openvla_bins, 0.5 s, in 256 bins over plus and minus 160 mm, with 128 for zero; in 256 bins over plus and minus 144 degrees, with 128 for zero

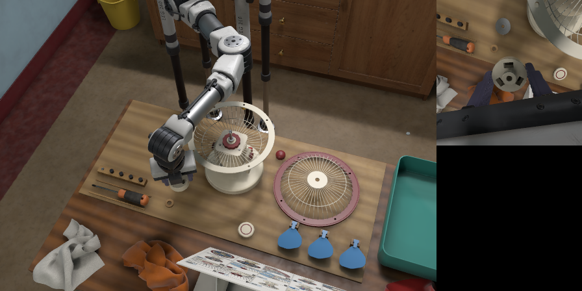R -109 90 1271, 5 41 91, 98 -20 4, 54. Base. Camera 1297, -8 -56 -83

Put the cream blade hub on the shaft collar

192 50 132 126 117 111 103 128 128 128
